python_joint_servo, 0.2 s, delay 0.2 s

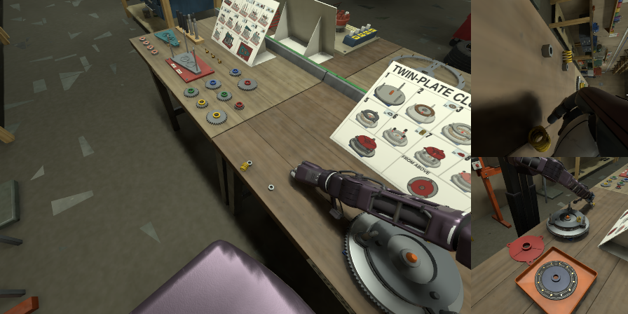R joints 83 7 -126 84 23 0 10, 479 156 871, 55 33 -77, -50 87 1, 33, tips 12 8 104, 13 70 105, 5 36 62, -9 34 55, -18 33 50. Torso joints 720. Base. Head 50 55. Camera 98 54 1430, 37 44 -82, 77 -64 0
arm.servo_j([1.446, 0.128, -2.200, 1.463, 0.394, -0.006, 0.168])
arm.gripper.move(0.033)
arm.move_thumb(0.012, 0.008, 0.104)
arm.move_index(0.013, 0.070, 0.105)
arm.move_middle(0.005, 0.036, 0.062)
arm.move_ring(-0.009, 0.034, 0.055)
arm.move_little(-0.018, 0.033, 0.050)
torso.move(0.720)
base.move(0.000, 0.000, 0.000)
head.move(0.872, 0.958)

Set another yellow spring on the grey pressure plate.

arm.servo_j([1.499, 0.048, -2.340, 1.295, 0.352, 0.338, 0.169])
arm.gripper.move(0.032)
arm.move_thumb(0.012, 0.007, 0.104)
arm.move_little(-0.017, 0.033, 0.050)
